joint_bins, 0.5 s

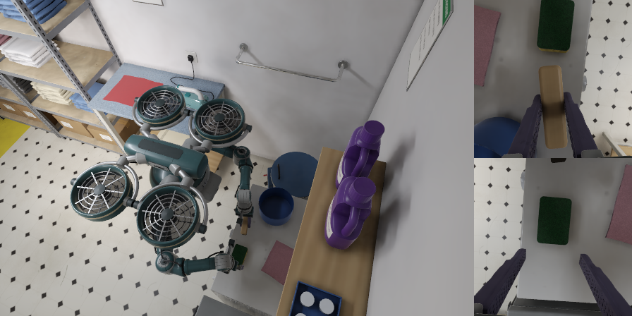R joints 84 60 -79 87 -83 90 -63, 371 -271 102, 0 21 -98, 100 -1 0, 80. L joints 86 0 -83 74 -95 83 -6, 359 -76 95, 5 -21 -98, -98 -19 0, 29. Torso joints 547. Camera 597 -506 1449, -26 48 -84, 93 36 -8

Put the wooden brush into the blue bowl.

128 128 128 128 128 128 128 255 144 182 141 156 137 146 166 83 128
